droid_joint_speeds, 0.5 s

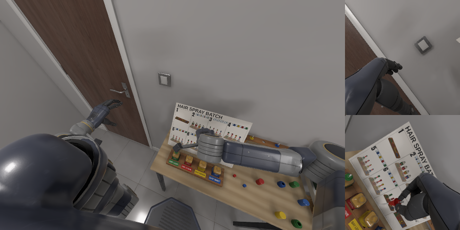R joints 14 77 -96 114 36 -94 73, 403 4 226, 9 -22 -97, 93 37 0, 2, tips 15 34 124, 16 56 126, 6 45 64, -10 42 57, -22 41 52. L joints 92 6 -15 114 77 -81 -58, 365 453 293, 71 1 -71, -71 -1 -71, 96, tips 15 12 123, 21 -106 124, 4 -106 125, -13 -107 122, -28 -104 102. Torso joints 732. Base. Camera 106 32 731, 62 26 -74, 39 -92 0

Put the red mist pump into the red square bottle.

[-0.30, -0.10, -0.02, -0.13, -0.08, -0.10, 0.14, 1.00, 0.002, -0.001, 0.002, 0.000, 0.000, 0.000, 0.000, 0.000, 0.000, 0.000, 0.000, 0.000, 0.000, 0.000, 0.000, 0.00, 0.00, 0.00, 0.00, 0.00, 0.00, 0.00, 0.00, 0.000, 0.000, 0.000, 0.000, 0.000, 0.000, 0.000, 0.000, 0.000, 0.000, 0.000, 0.000, 0.000, 0.000, 0.000, 0.000, 0.000, 0.000, 0.000]
